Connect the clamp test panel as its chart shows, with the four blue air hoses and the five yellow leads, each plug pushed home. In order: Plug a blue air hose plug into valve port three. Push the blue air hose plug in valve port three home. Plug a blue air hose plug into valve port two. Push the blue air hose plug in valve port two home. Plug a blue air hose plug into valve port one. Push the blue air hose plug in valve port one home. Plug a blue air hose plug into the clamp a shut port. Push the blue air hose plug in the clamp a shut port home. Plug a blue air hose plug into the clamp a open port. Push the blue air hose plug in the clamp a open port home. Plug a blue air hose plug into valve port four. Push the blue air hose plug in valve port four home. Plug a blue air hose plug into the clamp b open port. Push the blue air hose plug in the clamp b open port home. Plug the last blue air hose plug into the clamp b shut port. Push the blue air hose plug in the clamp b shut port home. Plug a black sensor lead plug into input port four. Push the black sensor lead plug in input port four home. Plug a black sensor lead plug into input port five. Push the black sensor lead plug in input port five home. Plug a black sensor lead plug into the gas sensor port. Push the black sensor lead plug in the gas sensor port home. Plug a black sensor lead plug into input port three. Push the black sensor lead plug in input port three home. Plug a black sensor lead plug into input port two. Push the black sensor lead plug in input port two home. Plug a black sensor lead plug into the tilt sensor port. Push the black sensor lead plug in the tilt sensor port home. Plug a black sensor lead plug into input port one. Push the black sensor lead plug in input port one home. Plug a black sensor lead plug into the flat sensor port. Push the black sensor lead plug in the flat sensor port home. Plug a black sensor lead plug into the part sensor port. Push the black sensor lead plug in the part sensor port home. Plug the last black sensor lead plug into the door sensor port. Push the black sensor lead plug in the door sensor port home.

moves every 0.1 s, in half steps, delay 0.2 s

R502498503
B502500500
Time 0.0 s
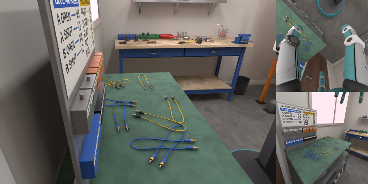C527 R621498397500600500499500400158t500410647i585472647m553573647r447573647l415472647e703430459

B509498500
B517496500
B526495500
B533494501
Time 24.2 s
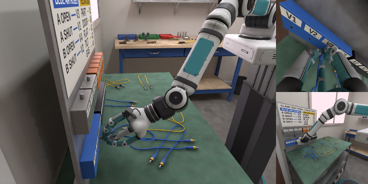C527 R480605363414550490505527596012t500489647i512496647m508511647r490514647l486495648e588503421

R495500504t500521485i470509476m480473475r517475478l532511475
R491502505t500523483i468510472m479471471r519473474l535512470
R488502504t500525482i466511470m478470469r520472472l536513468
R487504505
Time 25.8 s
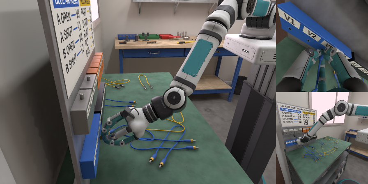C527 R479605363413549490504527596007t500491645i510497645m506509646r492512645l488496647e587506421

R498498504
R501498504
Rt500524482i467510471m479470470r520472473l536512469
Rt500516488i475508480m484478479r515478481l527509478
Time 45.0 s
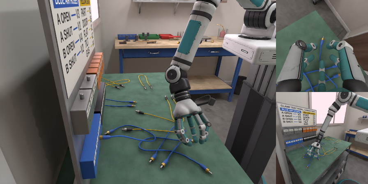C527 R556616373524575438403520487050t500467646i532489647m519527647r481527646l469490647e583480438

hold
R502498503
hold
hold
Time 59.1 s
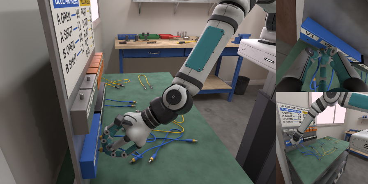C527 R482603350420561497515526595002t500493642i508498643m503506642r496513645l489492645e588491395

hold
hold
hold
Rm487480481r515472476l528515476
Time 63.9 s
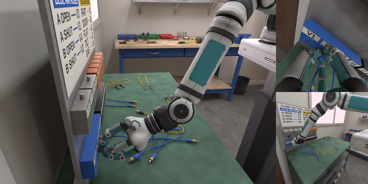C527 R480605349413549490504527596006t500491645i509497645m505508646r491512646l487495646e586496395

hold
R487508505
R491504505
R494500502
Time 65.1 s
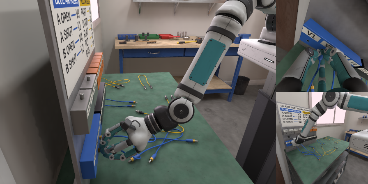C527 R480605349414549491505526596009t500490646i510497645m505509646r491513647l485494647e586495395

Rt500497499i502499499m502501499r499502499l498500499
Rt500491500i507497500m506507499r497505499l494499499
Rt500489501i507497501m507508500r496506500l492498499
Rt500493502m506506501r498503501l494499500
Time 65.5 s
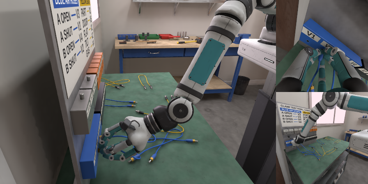C527 R479605349414550491505526596012t500488645i512497645m506511646r489515647l484494647e586495395

R505496503t500497501i504498501m503503501r499501501l497500501
R512494503t500496501i507497501m503503501r498503501l496499501
R521492504t500495500i508497501m503504500r497504500l496499500
R515492503t500495500r498503499l497499500
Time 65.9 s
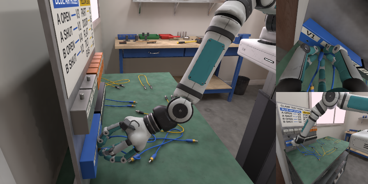C527 R479605350414550491505526596028t500478647i518494646m513518646r486519647l477492646e586495395

R507494502i503499500r499501500l499500500
hold
hold
hold
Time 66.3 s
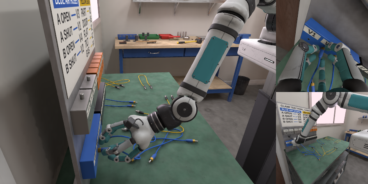C527 R482604350414550491505527596037t500473647i526492647m515521646r484522646l474492646e587493395

hold
hold
hold
hold
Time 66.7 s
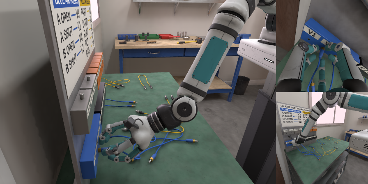C527 R482604350414550491505526596038t500473647i525492646m516521646r484522647l474492647e587493395

hold
hold
hold
hold
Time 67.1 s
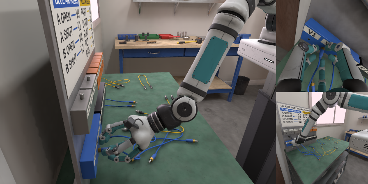C527 R482604350414550491505526596038t500473647i525492646m516521646r484522647l474492647e587493395

hold
hold
hold
hold
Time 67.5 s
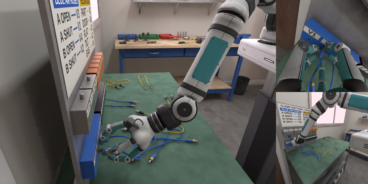C527 R482604350414550491505526596038t500473647i525492646m516521646r484522647l474492647e587493395

hold
hold
hold
hold
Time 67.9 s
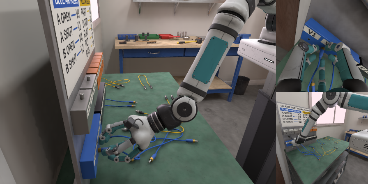C527 R482604350414550491505526596038t500473647i525492646m516521646r484522647l474492647e587493395

hold
hold
hold
hold
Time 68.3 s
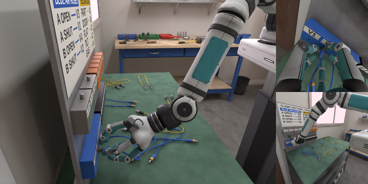C527 R482604350414550491505526596038t500473647i525492646m516521646r484522647l474492647e587493395

hold
hold
hold
hold
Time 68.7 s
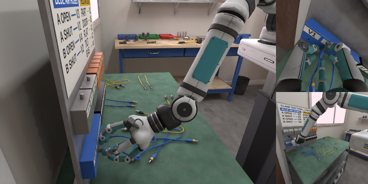C527 R482604350414550491505526596038t500473647i525492646m516521646r484522647l474492647e587493395

hold
hold
hold
hold
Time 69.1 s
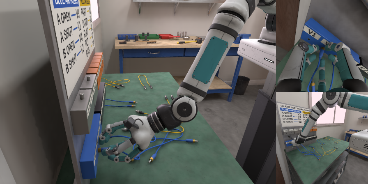C527 R482604350414550491505526596038t500473647i525492646m516521646r484522647l474492647e587493395

hold
hold
hold
hold
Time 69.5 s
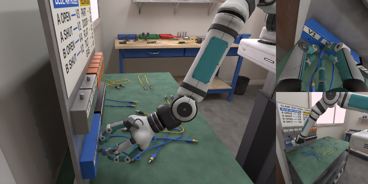C527 R482604350414550491505526596038t500473647i525492646m516521646r484522647l474492647e587493395

hold
hold
hold
hold
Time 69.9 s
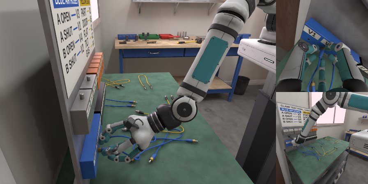C527 R482604350414550491505526596038t500473647i525492646m516521646r484522647l474492647e587493395

hold
hold
hold
hold
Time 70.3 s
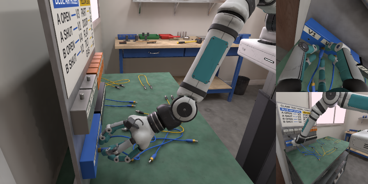C527 R482604350414550491505526596038t500473647i525492646m516521646r484522647l474492647e587493395

hold
hold
hold
hold
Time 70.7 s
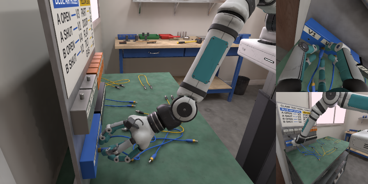C527 R482604350414550491505526596038t500473647i525492646m516521646r484522647l474492647e587493395

hold
hold
hold
hold
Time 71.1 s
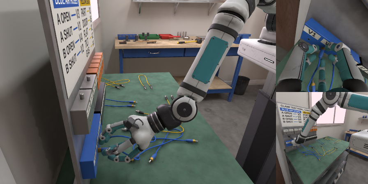C527 R482604350414550491505526596038t500473647i525492646m516521646r484522647l474492647e587493395

hold
hold
hold
hold
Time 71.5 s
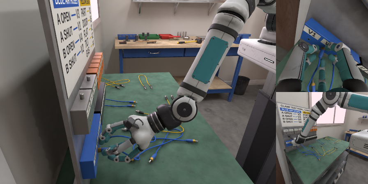C527 R482604350414550491505526596038t500473647i525492646m516521646r484522647l474492647e587493395

hold
hold
hold
hold
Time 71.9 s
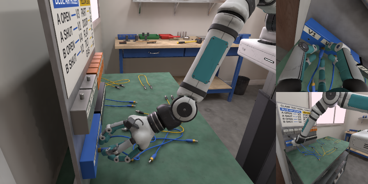C527 R482604350414550491505526596038t500473647i525492646m516521646r484522647l474492647e587493395

hold
hold
hold
hold
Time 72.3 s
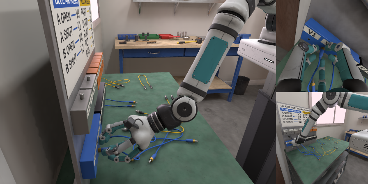C527 R482604350414550491505526596038t500473647i525492646m516521646r484522647l474492647e587493395

hold
hold
hold
hold
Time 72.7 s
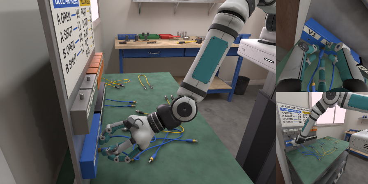C527 R482604350414550491505526596038t500473647i525492646m516521646r484522647l474492647e587493395

hold
hold
hold
hold
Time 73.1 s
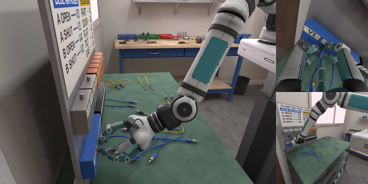C527 R482604350414550491505526596038t500473647i525492646m516521646r484522647l474492647e587493395

hold
hold
hold
R518484504t500499500i501500500m501501500r499501499l499499500
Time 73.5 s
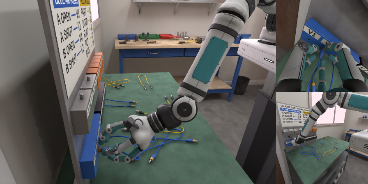C527 R482604350414550491505526596038t500473647i525492646m516521646r484522647l474492647e587493395

R541472506t500495500i505499500m503504500r497504499l496498500
R568468513500496497500t500494500i506498500m504505500r496505500l494498500
R587472521502488496500
R591480528503478495500l497499500
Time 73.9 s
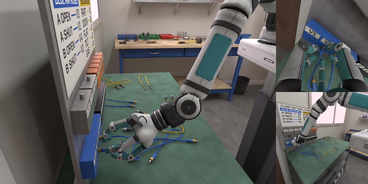C527 R486601350414550491505527596040t500472647i526491646m516522646r484523646l473491647e589488394

R586492535505472491500
R574498536507468489500
R564500536507466489500
R560502534507466489500
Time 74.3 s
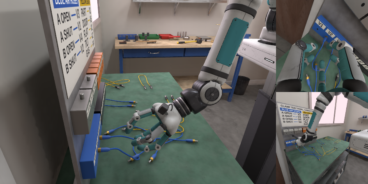C527 R505597355418554480492524597050t500467647i531490646m519526646r481527647l469490647e594474398

R558504536506466488500
R557506537506464488500
R552510538505464491500
R546520543505466491500
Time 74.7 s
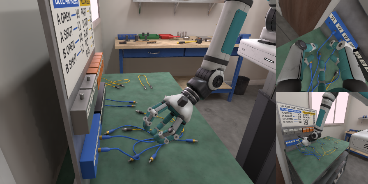C527 R518598362430561463469521593050t500467647i531490646m520527646r481527647l469490647e595465407

R537528547506466488500
R519538551506464488500
R502546554507464489500
R485554555505470491500
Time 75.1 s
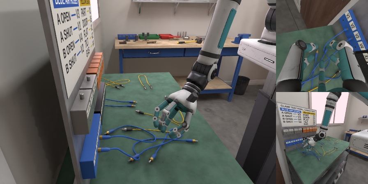C527 R529603370446568450448520583050t500467647i531490646m520527646r480527647l468490647e592463416

R479552547504474492500
R485534530503484495500
R494512512
R501502504500498500500
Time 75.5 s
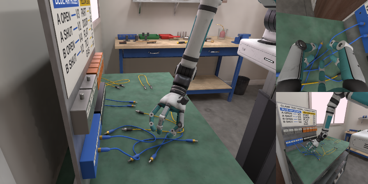C527 R527614380464573443431521570050t500467647i531490646m520527646r480527647l468490647e582472426

hold
hold
hold
hold
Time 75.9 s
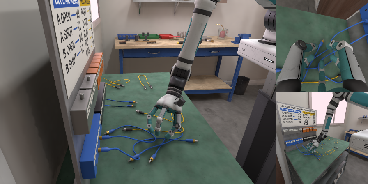C527 R526616382466574442430521568050t500467647i531490646m520527646r480527647l468490647e580474427

R495500494506512495500t500504500i497501500m498498500r502497500l503501500
R489502489510522490500t500507500i494502500m496495500r504494500l506502500
R489502486511526489500t500507500i491503500m494492500r503496500l509503500
R490502490511528489500t500505500i495502500m497496500r503496500l505502500
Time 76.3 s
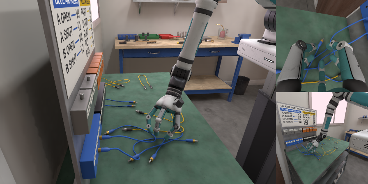C527 R525616382465576445432521571049t500468647i531490646m519526646r481526647l469490647e581473426

R493502491511528489500t500505500i495502500m497496500r503496500l505502500
R494502492511528489500t500504499i496502498m498496498r504495498l505502498
R493502491513528490500t500511495i484505492m490487492r510486492l516505492
R491504489511528491500t500501500i499500500m499499500r501499500l501500500
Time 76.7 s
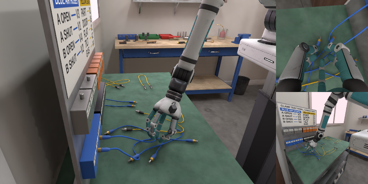C527 R522618379463584460452519586033t500476647i524492647m515520646r485520647l476492647e584472419

R491504489510526490500t500505498i493502497m496495497r504494497l507502497
R491504492510524490500t500495503i507498504m504506504r496505504l493498504
R494500492508516494500m503504503
Ri505498503
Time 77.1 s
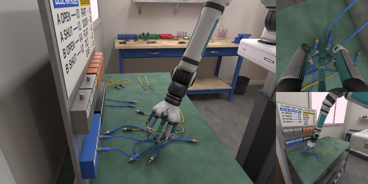C527 R520619377463589475472515595019t500481645i516495644m510514643r490514644l484495644e586473414

hold
hold
Rr500501500
hold
hold
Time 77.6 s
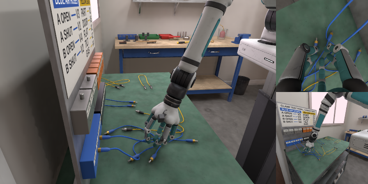C527 R519620376463591479477513596029t500477647i521493647m513518647r487518647l479493646e586473411

R503500500498500501500
R502506499497500502500
R502514499495500507500
R500518503493500513500
R498522507492500516500
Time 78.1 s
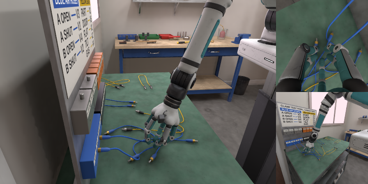C527 R519621375463590478477514596029t500477647i521493647m513518647r487518646l479493646e586474411

R496524508492500516500
R494518512
R494512518498498504500
R492510519
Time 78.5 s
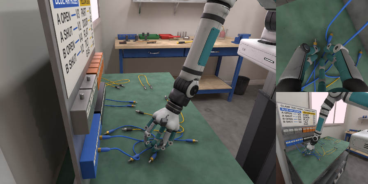C527 R518626376454584473475517595029t500477647i521493647m513518647r487518646l479493646e584479411

R492510516
R495510509
R499512506t500502500i499501500m499499500r501499500l501500500
R502512503t500506500i495502500m497496500r503496500l504501500
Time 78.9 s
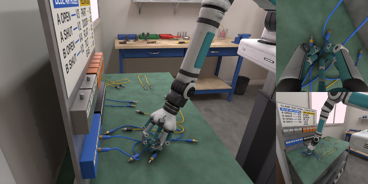C527 R516628379453584472474517595029t500477647i521493647m513518647r487518646l479493646e581481413

R501508502
R501506502t500506500i495502500m497496500r503496500l504502500
R498506501t500506500i495502500m497496500r502496500l504502500
R498506501t500506500i495502500m497496500r502496501
